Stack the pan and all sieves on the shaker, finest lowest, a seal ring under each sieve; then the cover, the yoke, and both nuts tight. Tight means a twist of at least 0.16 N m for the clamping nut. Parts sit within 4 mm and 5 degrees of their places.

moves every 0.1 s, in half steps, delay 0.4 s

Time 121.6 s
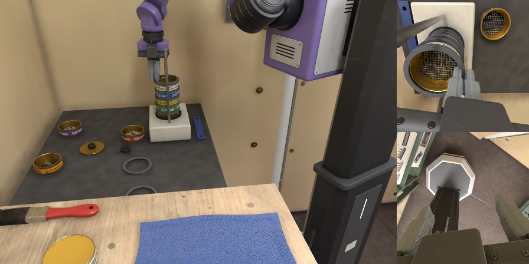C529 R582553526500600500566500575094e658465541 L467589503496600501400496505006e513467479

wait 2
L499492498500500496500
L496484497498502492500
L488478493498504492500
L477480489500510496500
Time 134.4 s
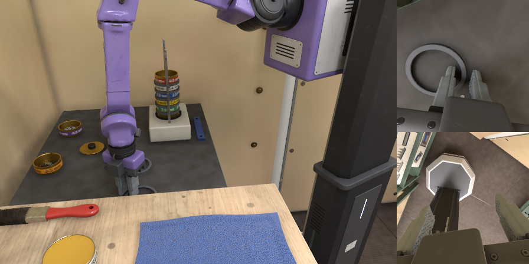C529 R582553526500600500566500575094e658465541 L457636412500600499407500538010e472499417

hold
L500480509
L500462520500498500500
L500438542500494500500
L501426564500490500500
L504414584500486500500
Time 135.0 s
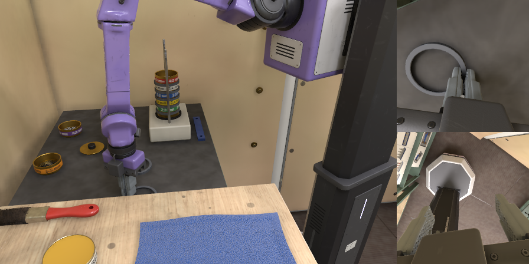C529 R582553526500600500566500575094e658465541 L457636412500600499407500538007e472498417

L509406598500486500500
L514402604500484500500
L519400606499484498500
L524400606499484498500
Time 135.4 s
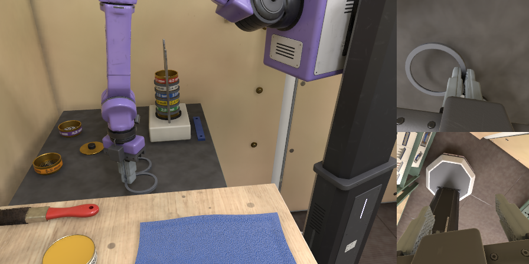C529 R582553526500600500566500575094e658465541 L457625420499600499406500534007e474488425

L528400606499484498500e584418589
L533400606500486500500e596422581
L539402605500486500500e608428575
L550404605500488500500e617434570
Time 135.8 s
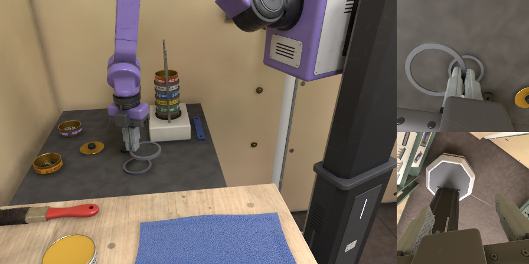C529 R582553526500600500566500575094e658465541 L459610437499600499403500525007e483474440

L560408602499488498500e627442562
L570412602499490498500e635450551
L579420597499492498500e638460539
L584430593e633470528
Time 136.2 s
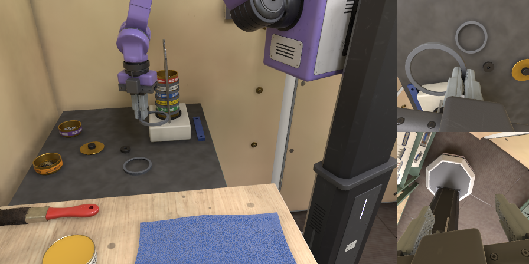C529 R582553526500600500566500575094e658465541 L465594453499600498402499518007e499462453

L583442587499498498500e621480518
L570458578e594488511
L555472569e568496508
L537482569e543500511
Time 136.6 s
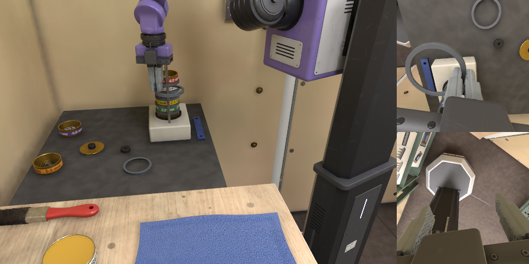C529 R582553526500600500566500575094e658465541 L477581469499600497401500513007e521455461

L522488574502502499500
L502492579504504498500
L484496583
L456502585505506497500
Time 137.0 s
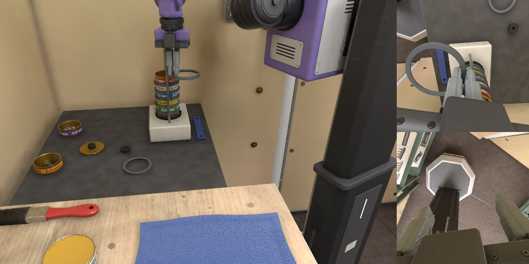C529 R583553526500600500566500575094e658465541 L487575480499600496401500513007e535454464

L429508584506508499500
L412514571506512499500
L406520553504512500500
L421524533503510501500
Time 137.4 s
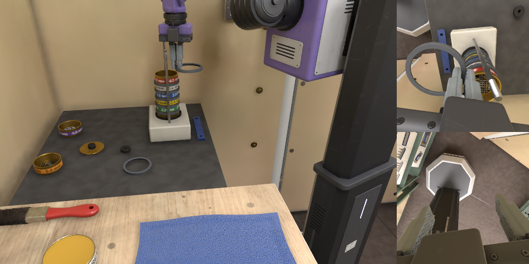C529 R583553526500600500566500575094e658465541 L486574493500600497401500514007e534456469

L442526518
L467518509501504502500
hold
hold
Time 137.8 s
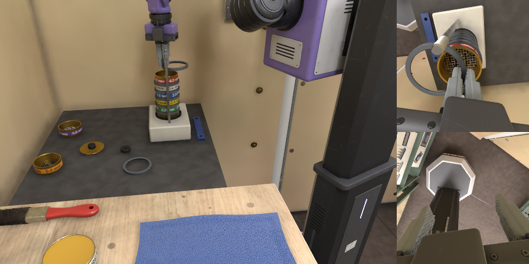C529 R582553526500600500566500575094e658465541 L472577503501600500402501520007e522461475

hold
hold
L500502500
L501504502
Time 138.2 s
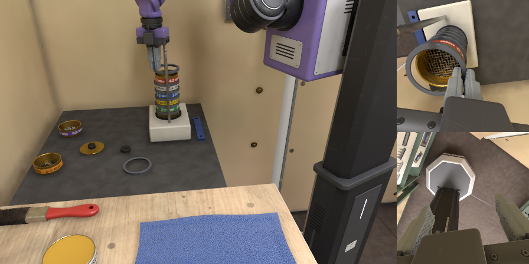C529 R582553526500600500566500575094e658465541 L468579504500600500402500522007e518463476

L501506502
L499508503
L499512503
L500514500
L500514500
L500514500
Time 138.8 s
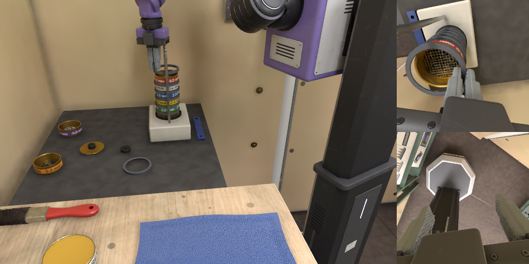C529 R582553526500600500566500575094e658465541 L468580504500600500402500522007e518463477

L500514500
L500512500
hold
L502508499
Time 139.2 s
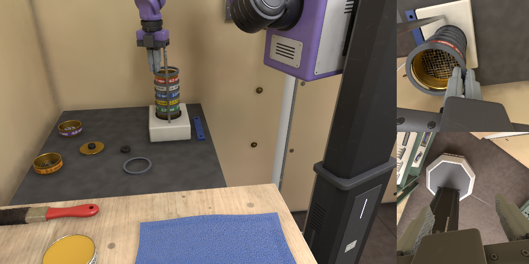C529 R582553526500600500566500575094e658465541 L468582505500600500402500522007e516464478

L500500500
hold
hold
hold
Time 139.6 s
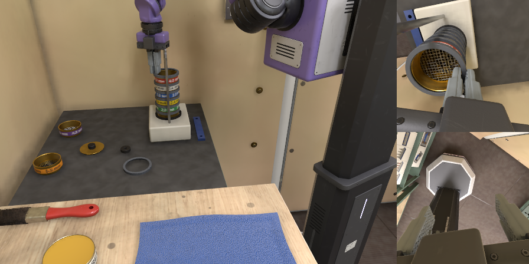C529 R583553526500600500566500575094e658465541 L468583505500600500402500522007e516465478

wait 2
L500500500500500500510
hold
L502502499
hold
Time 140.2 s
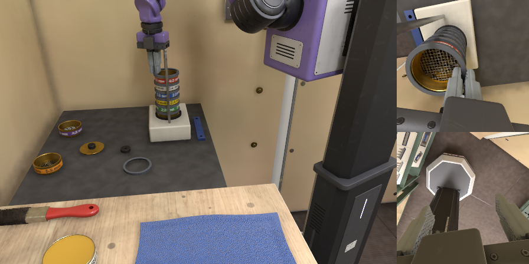C529 R582553526500600500566500575094e658465541 L468583505500600500402500522007e516465478

L502500499
hold
hold
L497490499
L493482499500504500500
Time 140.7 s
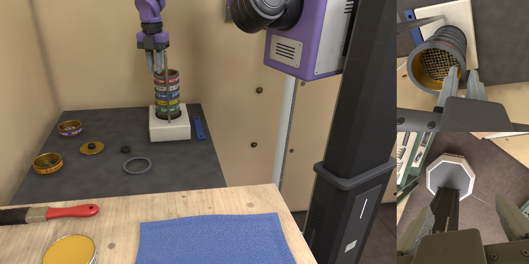C529 R582553526500600500566500575094e658465541 L468583505500600500402500522017e516465478

L484476499498508501500
L472476498498514501500
L451482494495524503500
L428492492493536503500
L404514488489550505500
